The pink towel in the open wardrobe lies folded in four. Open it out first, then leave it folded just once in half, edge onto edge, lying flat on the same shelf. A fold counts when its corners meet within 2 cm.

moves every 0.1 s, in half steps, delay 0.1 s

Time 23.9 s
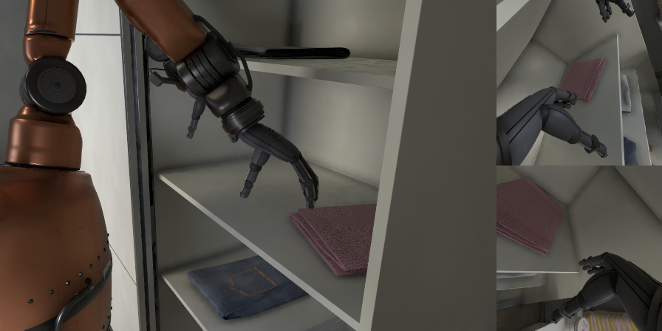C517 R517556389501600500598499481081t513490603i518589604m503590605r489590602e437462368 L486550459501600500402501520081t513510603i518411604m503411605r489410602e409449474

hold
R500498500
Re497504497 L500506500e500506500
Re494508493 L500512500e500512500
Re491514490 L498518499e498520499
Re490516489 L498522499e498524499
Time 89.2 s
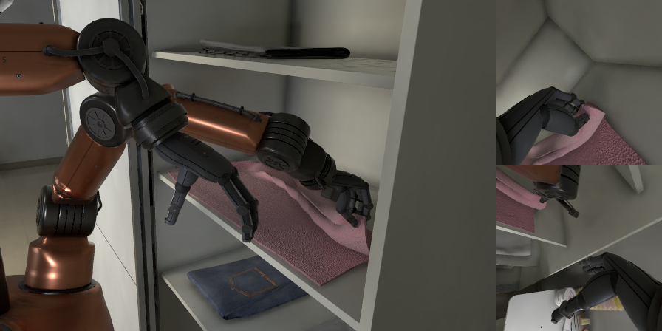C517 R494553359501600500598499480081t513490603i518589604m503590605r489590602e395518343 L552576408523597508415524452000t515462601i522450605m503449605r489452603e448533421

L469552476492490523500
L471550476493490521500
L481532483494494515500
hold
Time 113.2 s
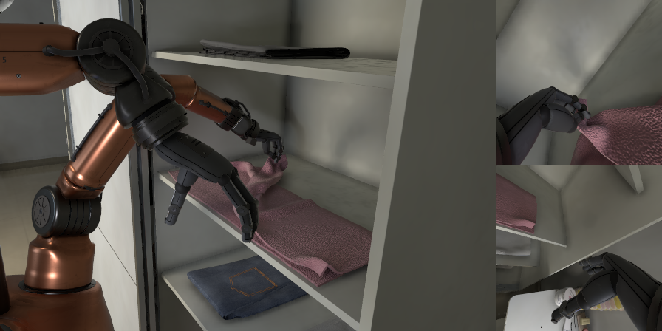C517 R494553360501600500598499480081t513490603i518589604m503590605r489590602e395517343 L528585531527595515417531454000t513454598i520463601m503449606r489457603e452528454

Lt503486492
hold
Li497506496r500501500
Lt504487492i497507496
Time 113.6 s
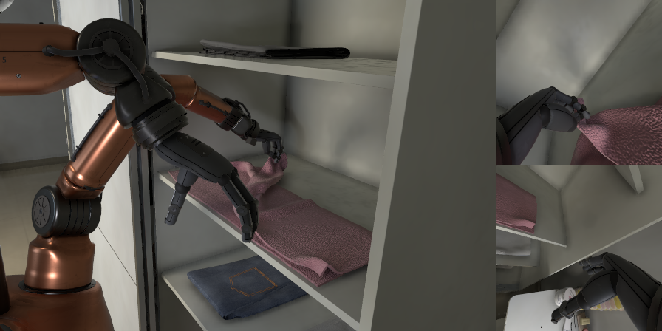C517 R494553360501600500598499480081t513490603i518589604m503590605r489590602e395517343 L528585531527595515417531454000t512453598i519462602m502449606r489457602e452528454

Li498508496
hold
Lt504487492i498506497
Li497505497
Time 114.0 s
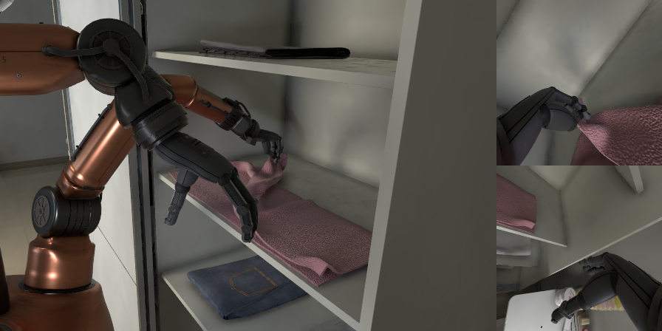C517 R494553360501600500598499480081t513490603i518589604m503590605r489590602e395517343 L528585531527595515417531454000t513452598i519464601m502450606r489458602e452528454

Li498507496r500501500
Lt505487492m503512495
hold
hold
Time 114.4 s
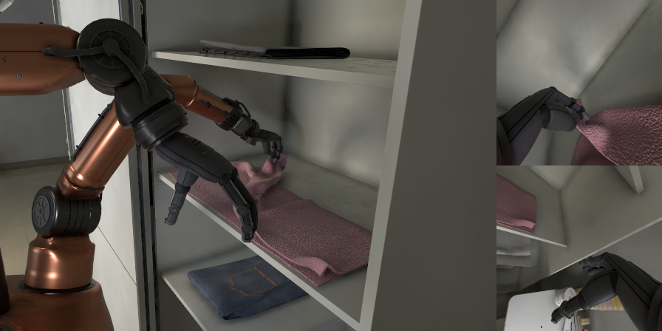C517 R494553360501600500598499480081t513490603i518589604m503590605r489590602e395517343 L528585531527595515417531454000t512452598i517464601m502450606r489459603e452528454

hold
L478478499507492488500
L454462500516482479500
L437458499519476478500e455476448
L439460500518474479500e502508411
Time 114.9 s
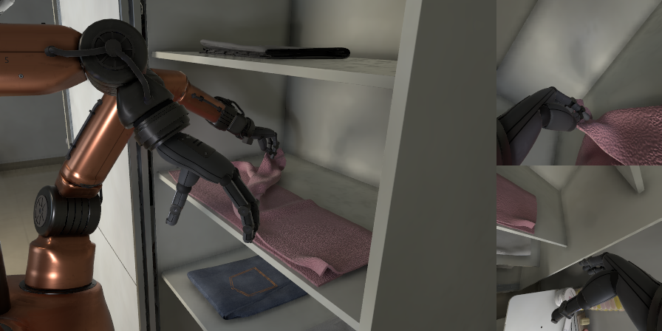C517 R494553360501600500598499480081t513490603i518589604m503590605r489590602e395517343 L524581531534592522423540451000t512452598i517464601m502450606r489459602e445524453

L444462498518474479500
L444466499516474483500
L441474500508470491500
L443482501501464498500
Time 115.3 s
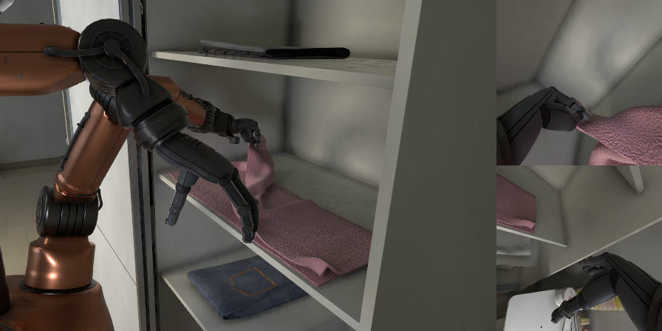C517 R494554359501600500598499480081t513490603i518589604m503590605r489590602e395518343 L513574531540583538438555445000t512452598i517464601m502450606r489459602e447527434

L443488501497462503500
L443492501496462505500
L443494501496462505500
L443494501496460505500
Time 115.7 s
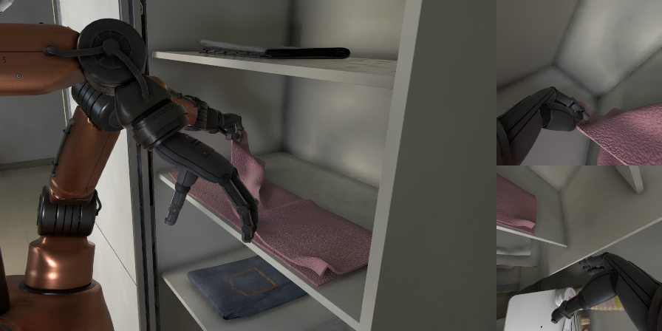C517 R494553359501600500598499480081t513490603i518589604m503590605r489590602e395518343 L498570532528583548456556429000t512452598i517464601m502450606r489459602e441527426

L441496500496462505500
L437500499494462504500
L431512498487464505500e463482510
L425526498480468506500e455474524
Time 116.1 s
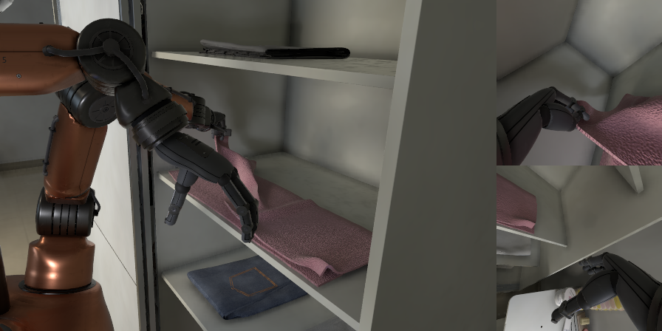C517 R494553359501600500598499480081t513490603i518589604m503590605r489590602e395518343 L487569532513585551474552419000t512452598i517464601m502450606r489459602e435525424

L420534498478470506500e458476525
L419538495478470506500e466482522
L429544493478474506500
L440548491479480504500
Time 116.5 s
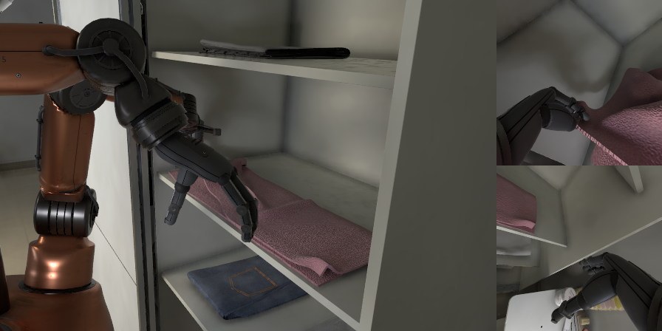C517 R493553360501600500598499480081t513490603i518589604m503590605r489590602e395517343 L468576531497593538495538407000t512452598i517464601m502450606r489459602e426520429

L449552491481484503500
L458548491484486502500
L476530494488492502500
L492510499
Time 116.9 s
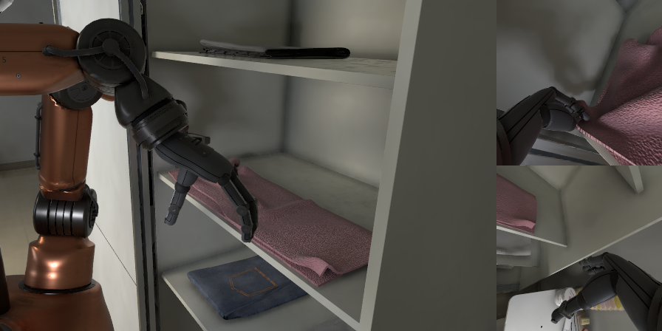C517 R493553360501600500598499480081t513490603i518589604m503590605r489590602e395518343 L457586529492596525506526404000t512452598i517464601m502449606r489459602e424518432

hold
hold
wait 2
L499508502498498499500
L497518503494498498500
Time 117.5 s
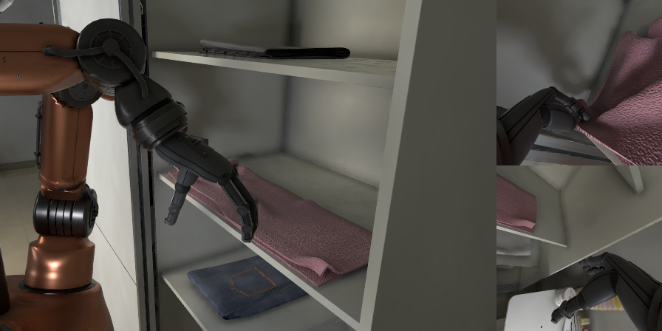C517 R494553360501600500598499480081t513490603i518589604m503590605r489590602e395518343 L456589528491597521508522403000t512452598i517464601m502449606r489459602e424518433

L496522505493498495500
L496520505493498495500
L499512502t503494496i500502499m501510495r500497500
Lt502508503i500493502m501505497r500493500
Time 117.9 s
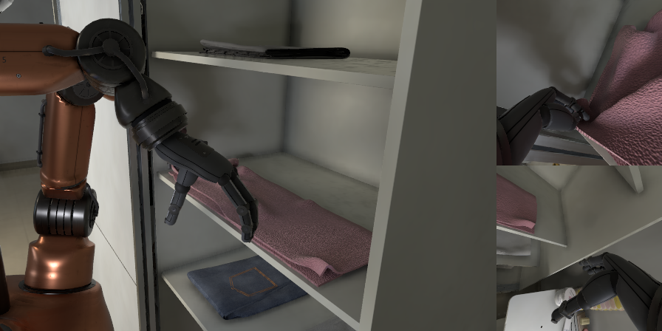C517 R493553360501600500598499480081t513490603i518589604m503590605r489590602e395518343 L455593529493598517510518402000t512452598i517464601m502449606r489459602e425518436

L500500500t501518506i501487504m501501499r500491500
Lt501520507i501487505
Lt502524508i501487505m502501499
Lt503532507i501483505m502497498r500494500
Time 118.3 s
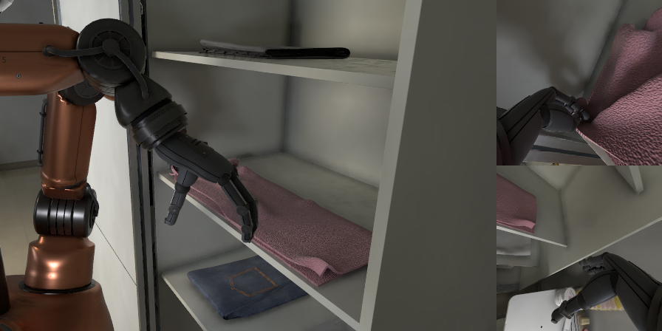C517 R494553359501600500598499480081t513490603i518589604m503590605r489590602e395518343 L455593529493598517510517402000t511453598i517463600m502449606r489451602e425518436

Lt504536507
Lt505534505i501485504m501498498
Lt502520500i499491501
Lt500518499i499487501m501494499r500495500
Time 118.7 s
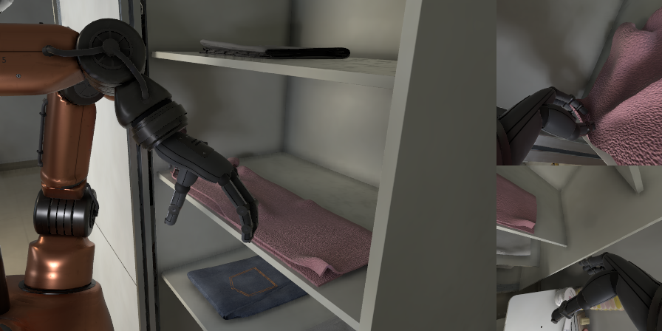C517 R494553359501600500598499480081t513490603i518589604m503590605r489590602e395517343 L455593529493598517510518402021t515482605i518450605m504446605r489445602e425518436

Lt499509498i499487500m500495499
Lt499508498i499483500m500492499r500492500
Lt498506499i499494501m500498500r500498500
Lt498488500i500506500m500505500r500506500
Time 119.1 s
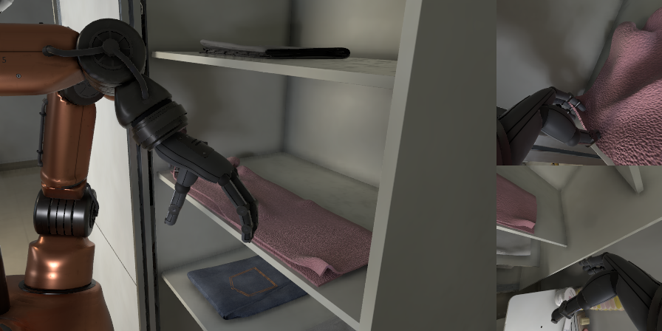C517 R494553359501600500598499480081t513490603i518589604m503590605r489590602e395518343 L455593529493598517510517402042t515493604i518441604m503437604r489440602e425518436

Lt500471497i500517497m500511499
L500496500t502463492i499520494m500512497
L501474498504498500500t501475493i499515495m500509498r500505500
L504450495509496500500t500490497i500507498m500506499r500505500e484502478
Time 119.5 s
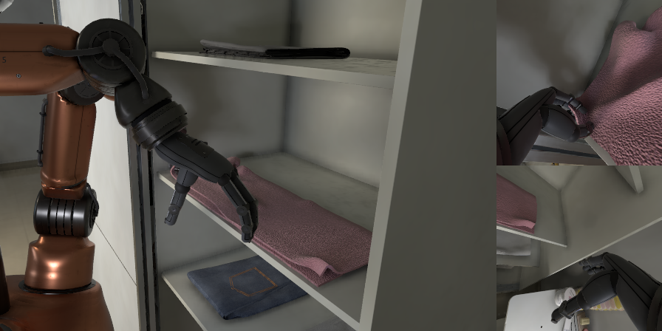C517 R494553360501600500598499480081t513490603i518589604m503590605r489590602e395518343 L455593529493598517510517402018t514477603i518450603m503443604r489445602e425518436

L505438493513496501500t499502501i500498501m500499501r500501500e483502475
L504440495512496503500t499513504i500487503m500491502r500491500
L503462497t499520504i500479503m500486502r500486500
Lt499519504i500480503m500488502
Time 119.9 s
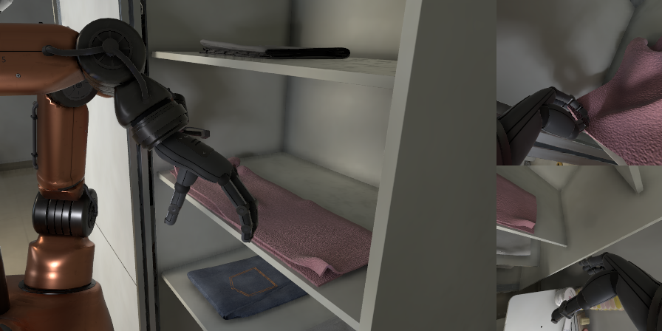C517 R493553359501600500598499480081t513490603i518589604m503590605r489590602e395517343 L456581528492597524512525404006t514468601i517453603m503446604r489446603e422518431

Li500484501m501492500r500493499
Li500489501
Li500492500r500499500
Lm501502500
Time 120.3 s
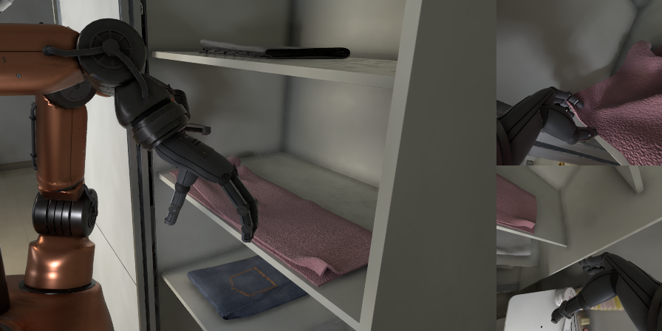C517 R494553360501600500598499480081t513490603i518589604m503590605r489590602e395517343 L456580528491597525513526404042t513487605i518434605m503430605r489434602e421518431

Lm501504500
Lm501505500
Li500497500m500506499
Li500498500m500506499
Lm500506499
Lm501505500
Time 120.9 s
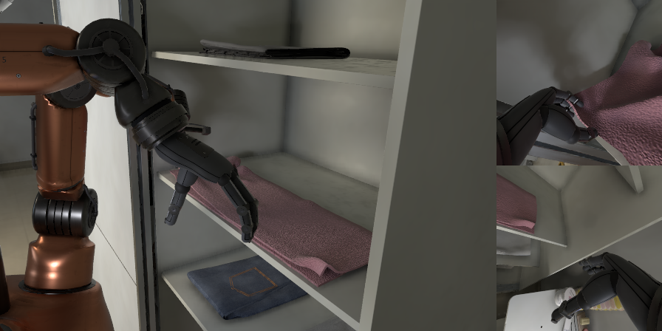C517 R494553359501600500598499480081t513490603i518589604m503590605r489590602e395517343 L456580528491597525513526404042t513487605i518432605m503433605r489434602e422518431

Li499499500m501505500
L500500500501500498500t500503499i499496500m501500500r500497500
L499506497498498495500i499495500m501499500
L495512496497498492500t500506500i499491500m501495500r500494500
L496516494497498492500m501495500
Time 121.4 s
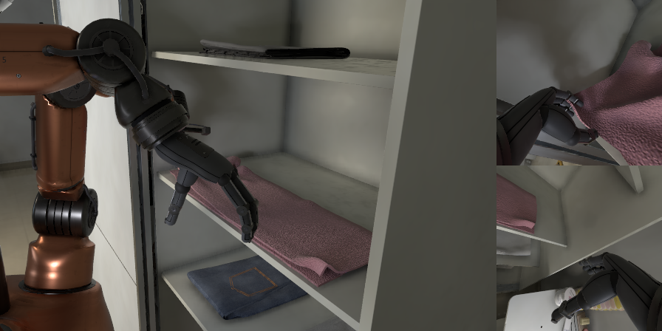C517 R494553359501600500598499480081t513490603i518589604m503590605r489590602e395517343 L456581528493597524514525404044t512489604i518431605m503433605r489432602e421518430

L498516495497498492500t500506500i498490499m501492500r500494500
L498514495497500492500i498492499m501494500
L498514495498500490500t500506500i498490499m502492500r500494500
L496514494497498492500m502494499
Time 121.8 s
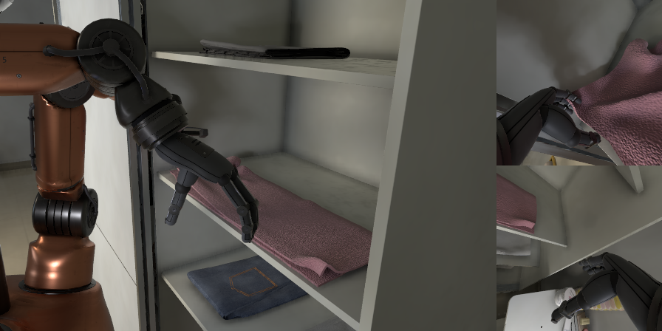C517 R494553360501600500598499480081t513490603i518589604m503590605r489590602e395517343 L456584526499598522516521404061t512496604i518421605m503423605r489425602e421518430

L496514494497498492500t500507500i498491498m502492499r500493500
L496516494497498492500
L496516494497498492500t500506500i497492498m502493500r500494500
L496514494495498491500m502495500
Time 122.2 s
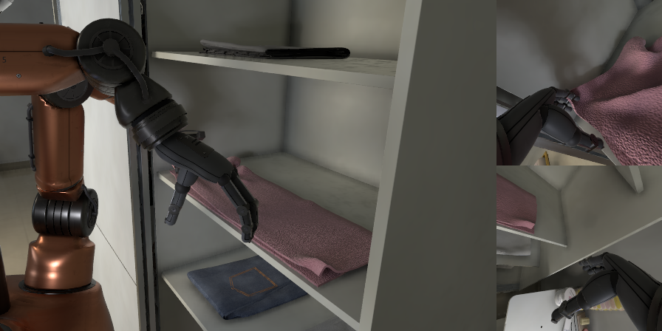C517 R494553359501600500598499480081t513490603i518589604m503590605r489590602e395517343 L455588525505598519519518403077t512503604i518413604m503414604r489418602e420518430

L497512497497500492500i497497499
L498506499m502501500
Li498501500m502502500
Li498502501m502503501
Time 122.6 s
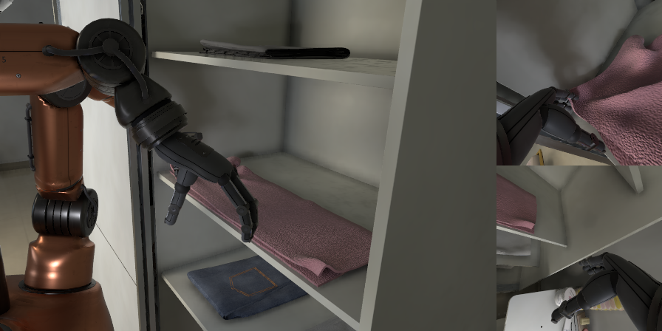C517 R494553360501600500598499480081t513490603i518589604m503590605r489590602e395517343 L455590524509598518520516403081t512507604i518410603m503410604r489415603e419518430

Li498502501m502504501
Li498502501m502504501
Li498502500
Li498502500m502503500
Li498502500
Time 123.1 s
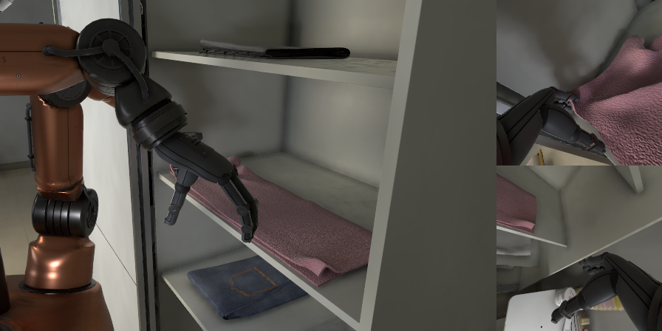C517 R494553359501600500598499480081t513490603i518589604m503590605r489590602e395517343 L455590524509598518520516403081t512507604i517413605m503414606r489415603e419518430

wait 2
Li500500501m501500500
Lt500501500i499499500m500507500r500502500
Lt500502499i497498499m500526492r500522498
Lt501503499i496496499m501543475r501544482
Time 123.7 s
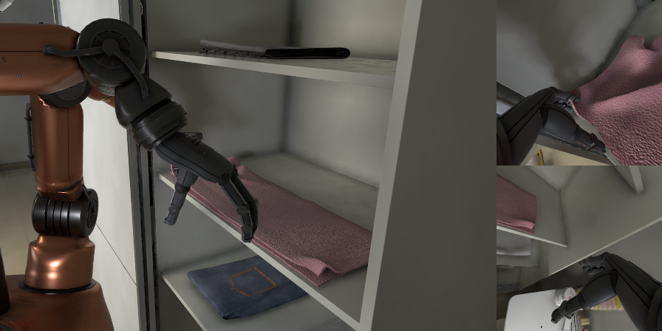C517 R494553359501600500598499480081t513490603i518589604m503590605r489590602e395517343 L455590524509598518520516403079t512507604i518415605m503416605r489415603e419518430

Lt501503499i496495498m503540464r502546461
Li496495498m502524469r503527459
Lm501509481
Li497497499m501503492
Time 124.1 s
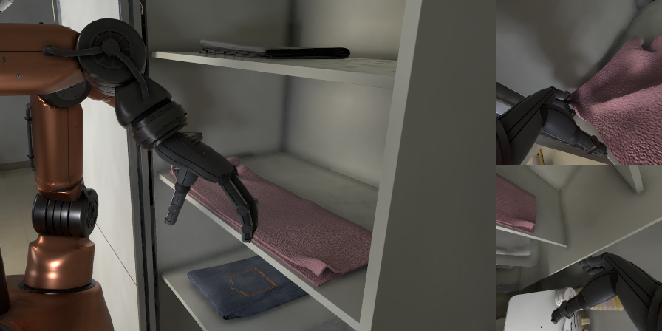C517 R494553359501600500598499480081t513490603i518589604m503590605r489590602e395517343 L455590524509598518520516403060t513510603i514412604m505462569r491467563e419518430

Li499499500m500501495r500500495
hold
hold
L521480502507498514500
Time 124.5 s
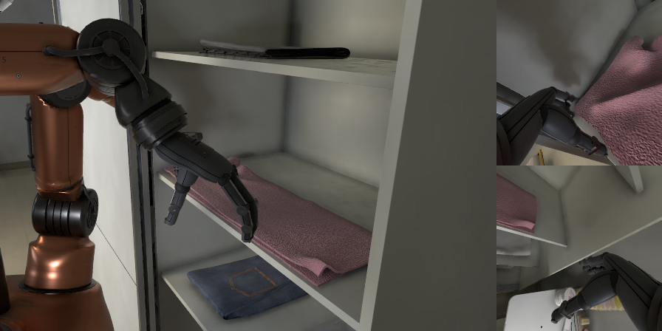C517 R494553359501600500598499480081t513490603i518589604m503590605r489590602e395517343 L455590524509598518520516403061t513511603i512410604m505464563r492467556e419518430

L541462505512498527500e541510496
L557460510516500529500e548510506
L562466518514506523500e548510514
L572478529511516516500e544506530
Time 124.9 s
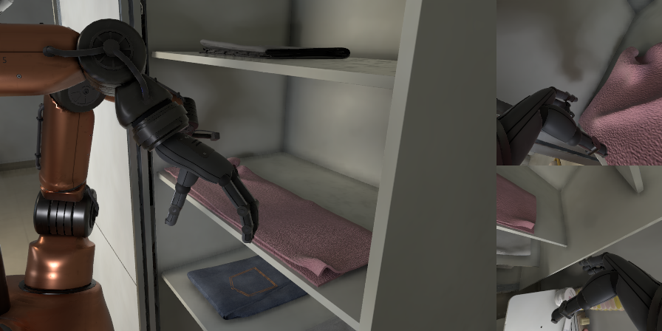C517 R494553359501600500598499480081t513490603i518589604m503590605r489590602e395517343 L464583526492596527516528405061t513511603i512411604m505464562r492467555e426519430

L582490538506524507500
L586494542503528503500
L587496545504530502500
L588496543504530502500
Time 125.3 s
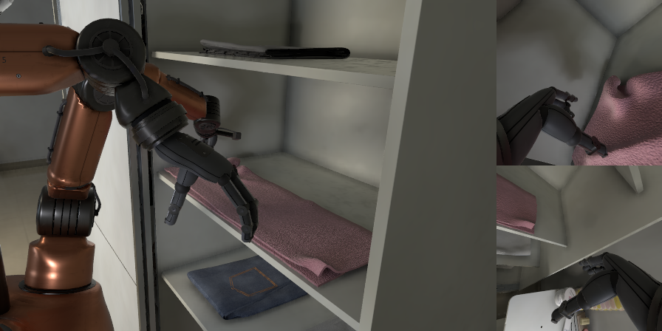C517 R494553360501600500598499480081t513490603i518589604m503590605r489590602e395518343 L481580534492594532498532405061t513511603i512411604m505464562r492467555e434520438

L583496540504528502500
L552498525504518502500
hold
L501498498501502498500
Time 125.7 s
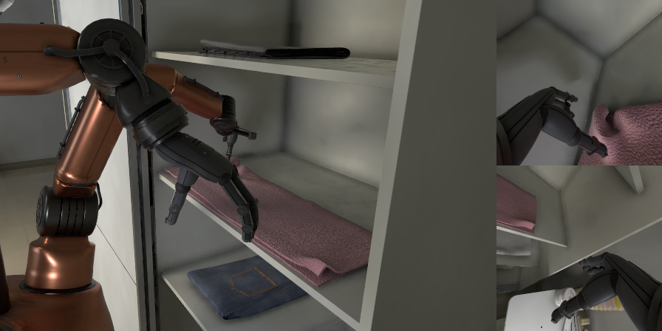C517 R494553360501600500598499480081t513490603i518589604m503590605r489590602e395518343 L495580541495593535483534408061t513511603i512411604m505464562r492467555e440522448

L498498499
hold
Li501500500m500500503r500500501
Li503500500m499497517r500501511
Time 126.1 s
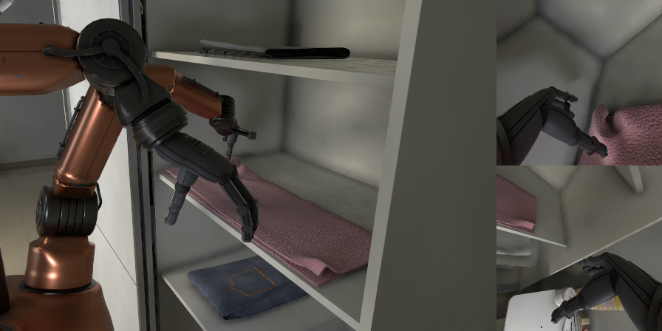C517 R494553360501600500598499480081t513490603i518589604m503590605r489590602e395518343 L495580541496593535483534408061t513511603i512411604m505464562r492467555e440522448

Li504500500m498480535r499491533
Li504498500m498454537r498461545
Lm499456524r498446533
Lm500467507r499454512
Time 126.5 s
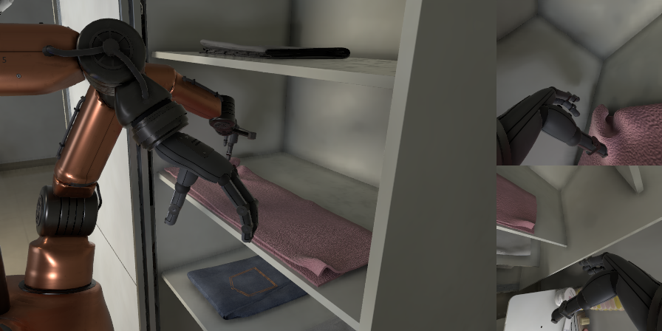C517 R494553360501600500598499480081t513490603i518589604m503590605r489590602e395518343 L495580541496593535483534408075t513511603i517412605m503434603r490446599e440522448

Lm500485500
Lm500493500r500491499
Lm500497500
hold
hold
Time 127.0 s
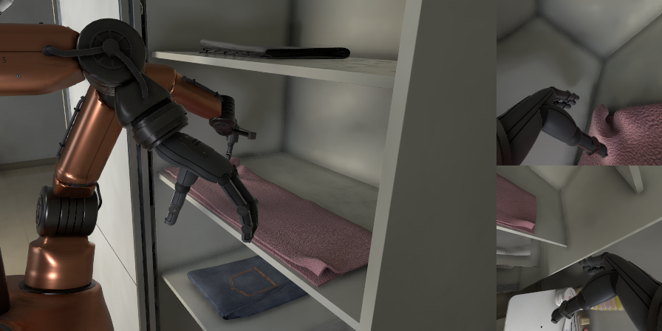C517 R494553359501600500598499480081t513490603i518589604m503590605r489590602e395518343 L495580541496593535483534408081t513511603i518411604m503411605r489410603e440522448

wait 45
L500500500501496498500t500497501i500503501m500503500r500503500
L502502501501492498500t499493502i500506502m500505500r500505500
L504504500503488499500i500506501
L504504500503488499500t500493501i500505501m500505500r500504499
L504504502501488498500i500503500m500505500r500504500
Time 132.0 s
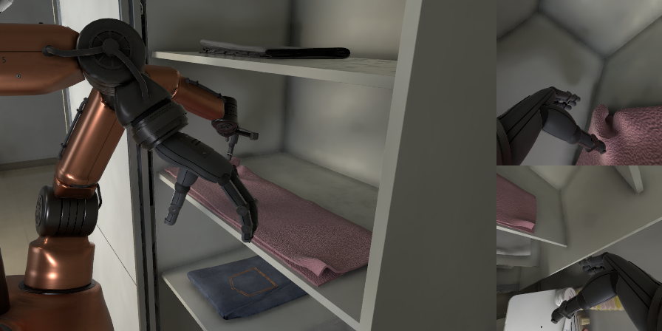C517 R493553360501600500598499480081t513490603i518589604m503590605r489590602e395518343 L495580541495593536488535407078t512506605i517416606m503415605r489414603e443523447

L502504501501488498500i500503500m500505500r500504500
L502502501502488496500t500497500m500505500r500505500
L504502500503490497500i500508500m500505500
L502502501503490499500t500497500i500503500m500505500r500505500
